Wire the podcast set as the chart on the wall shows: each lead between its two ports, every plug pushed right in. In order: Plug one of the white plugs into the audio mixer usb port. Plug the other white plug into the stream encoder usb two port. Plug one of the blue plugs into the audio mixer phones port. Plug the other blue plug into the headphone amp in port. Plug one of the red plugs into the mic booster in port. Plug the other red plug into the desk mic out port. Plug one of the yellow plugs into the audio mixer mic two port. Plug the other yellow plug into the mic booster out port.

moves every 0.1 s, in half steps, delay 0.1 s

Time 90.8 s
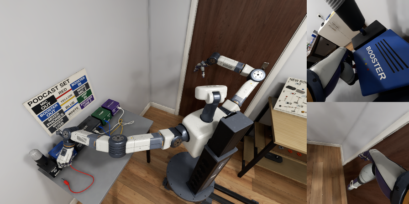C542 R610678540500600499457501590096t515488623i521606624m504606625r487607622l472604602e687642468 L365728354501600500537500593001t515465605i518442607m507455563r490457556l478458551e454673352

hold
L495500503
L500502500
L504500501
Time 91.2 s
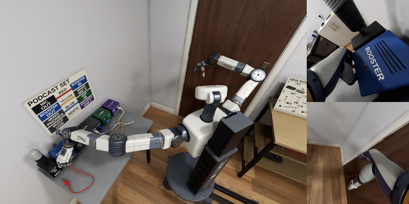C542 R610678540500600499457501590096t515488623i521606624m504606625r487607622l472604602e687642468 L365728354500600500537500593001t514465605i518442607m507455563r490457556l478458551e454673351

L506500499e504506484
hold
L504500501
hold
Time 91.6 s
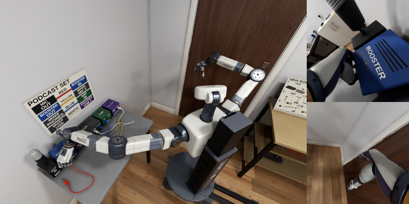C542 R610678540500600499457501590096t515488623i521606624m504606625r487607622l472604602e687642468 L365728354500600500538500593002t516465605i518442607m507455563r490457556l478458551e455674349

hold
L500500500t502487494i503513493
L500498502t501496498i501505498
L500490500t500501500i500499500
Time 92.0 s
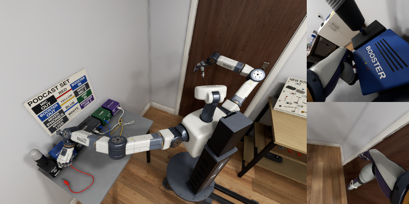C542 R610678540500600499457501590096t515488623i521606624m504606625r487607622l472604602e687642468 L365728354500600500538500593002t516465605i518442607m507455563r490457556l478458551e455674349

L502480498t500503500i500498499
L511462492t500505500i499496499
L520450489t500505501i499494500m500501505r500502503l500501504
L522458489t501502500m500500506r500501503l500501503
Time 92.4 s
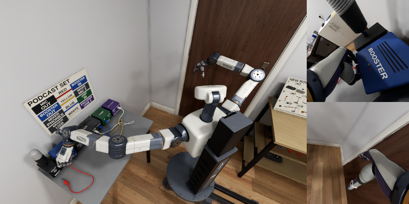C542 R610678540500600499457501590096t515488623i521606624m504606625r487607622l472604602e687642468 L367723353500600500538500593008t516470606i518438607m507455563r490457556l478458551e457671347

L520472491t501500500i500498500m500500506r500502506l501502505
L511488496m499500505r500500504l500500503
Lm499501505r500500503l500499503
Lr500500502l500500502
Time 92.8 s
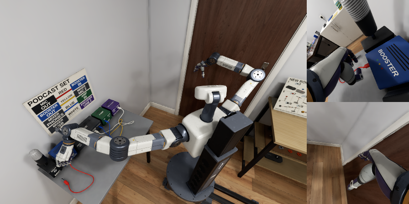C542 R610678540500600499457501590096t515488623i521606624m504606625r487607622l472604602e687642468 L370717352500600500538500593010t517471606i518435607m506456571r490459562l478460556e459668344

Lr500500502
L500500498t500503500i499497500
L501500490r500501501l501500501
L501498478500502500500r500501501
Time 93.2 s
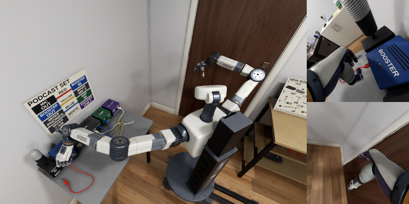C542 R610678540500600499457501590096t515488623i521606624m504606625r487607622l472604602e687642468 L370717351500600500538500593013t517472606i517433607m506456574r490459564l478460558e459668344

L504498456500506500500l501500501
L507502438500510500500r500501501l500501501
L507512426500512500500
L507524426500512500500
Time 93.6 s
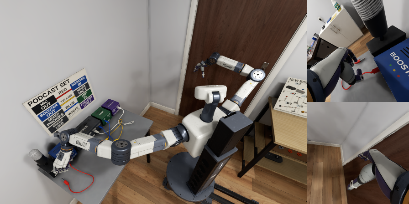C542 R610678540500600499457501590096t515488623i521606624m504606625r487607622l472604602e687642468 L371718341500600500543500590015t517474606i517432607m506456574r490460566l478461559e462667339

L505534436500510500500
L504538448500508500500
L503532466500506500500
L503522480500504500500
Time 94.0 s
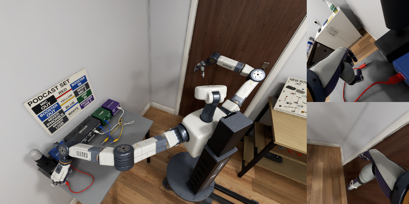C542 R610678540500600499457501590096t515488623i521606624m504606625r487607622l472604602e687642468 L372725328501600500549499587015t517474606i517432607m506456574r490460566l478461560e466666332

L501510490
L500502498
hold
hold
L500508500
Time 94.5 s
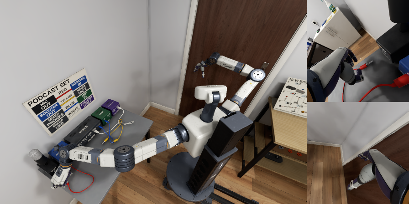C542 R610678540500600499457501590096t515488623i521606624m504606625r487607622l472604602e687642468 L372727326500600500550499586015t517474606i517432607m506456574r490460566l478461560e467667330

L502518500500502502500
L502528500
L500532500500502500500
L500532500
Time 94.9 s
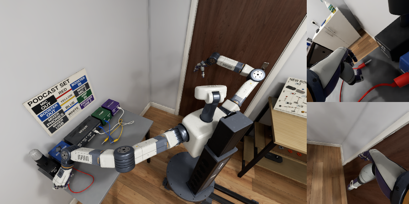C542 R610678540500600499457501590096t515488623i521606624m504606625r487607622l472604602e687642468 L373732326500600500551500586015t517474606i517432607m506456574r490460566l478461560e467667330

L500530502
L500522502
L500514500
hold
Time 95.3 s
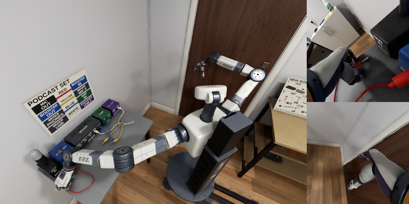C542 R610678540500600499457501590096t515488623i521606624m504606625r487607622l472604602e687642468 L373737326500600500552500586015t517474606i517432607m506456574r490460566l478461560e466669330

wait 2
Lt500495500i500504500
hold
Li500505500
Li500505500
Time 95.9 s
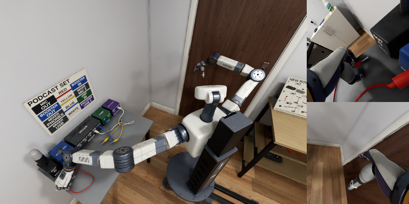C542 R610678540500600499457501590096t515488623i521606624m504606625r487607622l472604602e687642468 L373737326500600500552500586009t517470606i517435607m506456574r490460566l478461560e466669330

Lt500499500
Lt500499500i500505500
Lt500497500i500505500
Lt500497500i500505500
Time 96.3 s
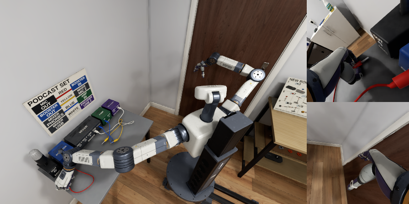C542 R610678540500600499457501590096t515488623i521606624m504606625r487607622l472604602e687642468 L373737326500600500552500586005t517468606i518439608m506457574r490460566l478461560e466669330

Lt501498499i501503499
Lt502491495i502509494m500500498r500499498l501499498
Lt502485491i503514490m500500497r500500497
Lt502484491i503516490m500500497r500500497l501499497
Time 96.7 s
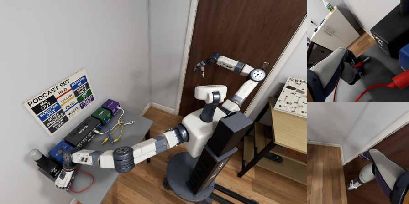C542 R610678540500600499457501590096t515488623i521606624m504606625r487607622l472604602e687642468 L373737326500600500552500586003t518467606i519441608m506457573r490460566l478461559e466669330

Lt502483492i503517491m500500497r500500497
Lt502484492m501500497r500500497l500500498
Lm501500497r500500497l500500498
Li504516489m500500497r500500497l500500498
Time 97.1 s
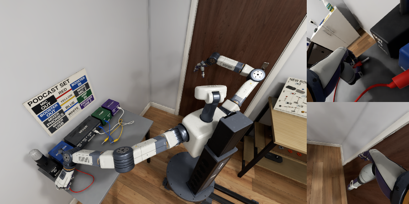C542 R610678540500600499457501590096t515488623i521606624m504606625r487607622l472604602e687642468 L373737326500600500552500586001t518465605i518442608m506456569r490460562l479460556e466669330

hold
Lm500500497r500499497l500499498
hold
hold
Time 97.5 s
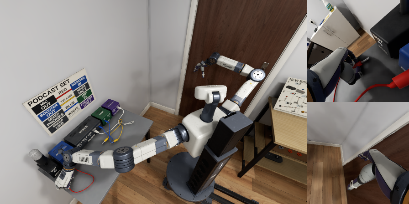C542 R610678540500600499457501590096t515488623i521606624m504606625r487607622l472604602e687642468 L373737326500600500552500586001t518465605i518442607m506456565r490459558l478459553e466669330

L502494498m500499498r500499499l500499498
L502486498498500502500
L502472500495498503500
L502460502491496505500r500499499e506488499
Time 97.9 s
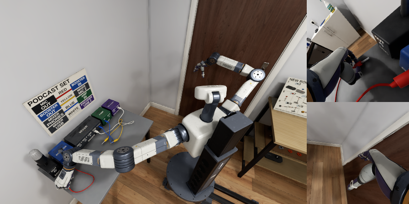C542 R610678540500600499457501590096t515488623i521606624m504606625r487607622l472604602e687642468 L373735326499600499552501586001t518465605i518442607m507455563r490458557l478458551e467668330

L499460508484494510500
L496470516482492512500
L491482521480492511500
L485494522482494510500
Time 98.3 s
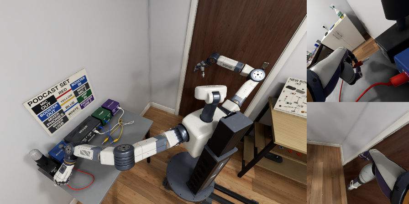C542 R610678540500600499457501590096t515488623i521606624m504606625r487607622l472604602e687642468 L372728328493599488547514587001t518465605i518442607m507455563r490458556l478458551e467665331

L479502517489496506500
L478504513
L483502508
L489502504
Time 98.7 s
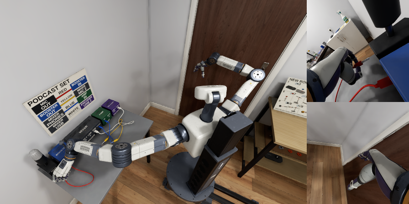C542 R610678540500600499457501590096t515488623i521606624m504606625r487607622l472604602e687642468 L368728331489597481544522587001t518465605i518442607m507455563r490458556l478458551e463668336

L496500501
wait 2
L498500502
L495502503
L493502505
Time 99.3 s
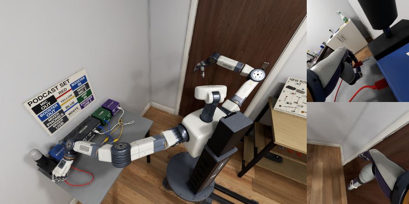C542 R610678540500600499457501590096t515488623i521606624m504606625r487607622l472604602e687642468 L367728332489598481544522587001t518465605i518442607m507455563r490458556l478458551e462670337

L491502505498500500500
L489502504
L489502504
L491500505
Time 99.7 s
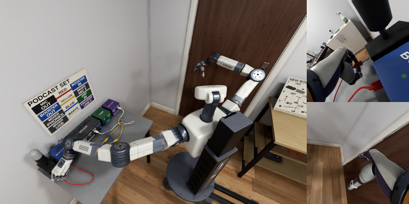C542 R610678540500600499457501590096t515488623i521606624m504606625r487607622l472604602e687642468 L365728333489597480544523587001t518465605i518442607m507455563r490458556l478458551e460673338

L492498503
L491500505
L491502505
L493500505
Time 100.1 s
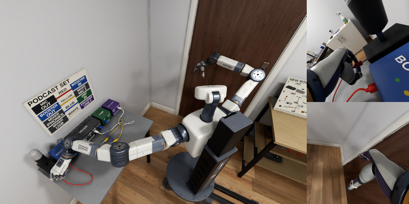C542 R610678540500600499457501590096t515488623i521606624m504606625r487607622l472604602e687642468 L363728334489597480544523587001t518465605i518442607m507455563r490458556l478458551e459674339

L493498503
L495500503
hold
hold
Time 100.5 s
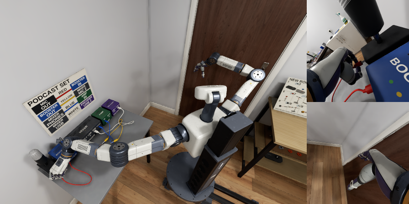C542 R610678540500600499457501590096t515488623i521606624m504606625r487607622l472604602e687642468 L362728334489597480544523587001t518465605i518442607m507455563r490458556l478458551e458676340

hold
L491498505
L484498512
L478500515
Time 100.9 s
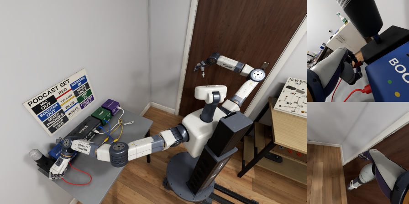C542 R610678540500600499457501590096t515488623i521606624m504606625r487607622l472604602e687642468 L361728335489597480544523587001t518465605i518442607m507455563r490458556l478458551e458677341

L476502513
L478502511e484520524
L478502511e486504528
L480502511e490494527
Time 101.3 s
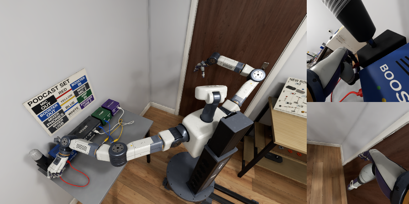C542 R610678539500600499457501590096t515488623i521606624m504606625r487607622l472604602e687642468 L357728336490597480543523587001t516465606i518442607m507455563r490458556l478458551e455684345

L482502512e492490525
L486500512e495492518
L491500509
L495502505
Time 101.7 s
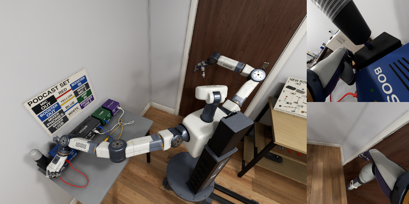C542 R611678539500600499457501590096t515488623i521606624m504606625r487607622l472604602e687642468 L356728337489597479543523587001t513465605i518442607m507455563r490458556l478458551e453683349

L500502502
L504500501
L506502501e506504485
L506502501e503500490
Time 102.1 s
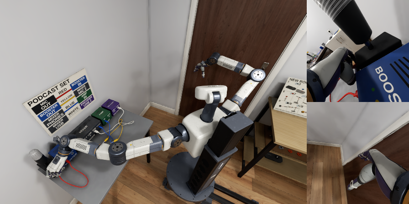C542 R610678540500600499457501590096t515488623i521606624m504606625r487607622l472604602e687642468 L356728337489597480543523587001t514465605i518442607m507455563r490458556l478458551e454685346

hold
hold
hold
L499500504t502491496i502509496
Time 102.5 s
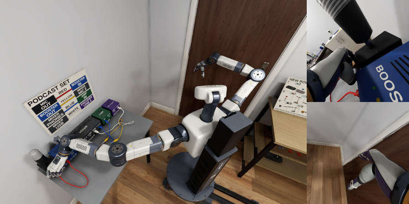C542 R610678540500600499457501590096t515488623i521606624m504606625r487607622l472604602e687642468 L356728337489597480544523587001t516465605i518442607m507455563r490458556l478458551e454685345

L499498504t499500500i500501500
L502492502t500502501i500498500
L506482503t500504500i499497499
L514466500t500505499i499497499e508474487
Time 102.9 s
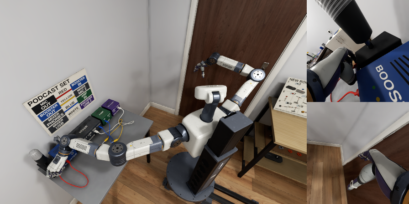C542 R610678540500600499457501590096t515488623i521606624m504606625r487607622l472604602e687642468 L357727338489597480544523587005t516467606i518439608m507455563r490458556l478458551e454685345

L521454495t500503499i499496499m500500501r500500501e515456482
L522456489t501501500i500497500m500501505r500502503l500501501
L520468489m500501506r500502506l501502505
L511484494m500500506r500501504l500502504
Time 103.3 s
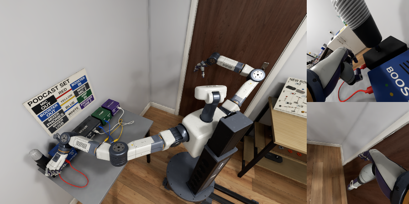C542 R610678540500600499457501590096t515488623i521606624m504606625r487607622l472604602e687643468 L361718336489597480544523587010t516471605i518436607m507456566r490459558l478459551e458676341

L505494497t501500501m500500506r500500503l501501506
Lm500500505r500500502
Lr500500502l501500504
Lt500503500i499497500r500500502l500500502
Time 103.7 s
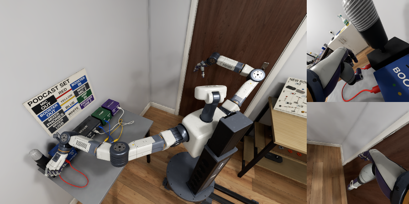C542 R610678540500600499457501590096t515488623i521606624m504606625r487607622l472604602e687643468 L362717336489597480544523587010t517471606i518435607m507456573r490460563l479461558e459675340

L505500507502494500500r500500502
L512500516502488498500t500503500r500500502
L524502532502480498500m500500501r500500502
L537504548504468499500
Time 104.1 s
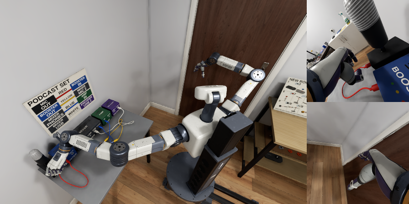C542 R610678540500600499457501590096t515488623i521606624m504606625r487607622l472604602e687642468 L363717337490598480540522589014t517474606i517433607m507456574r490460565l478461560e458676341

L550502562506460499500
L557502569508454497500
L560500574508450497500e488468553
L558500573508450497500e493450562
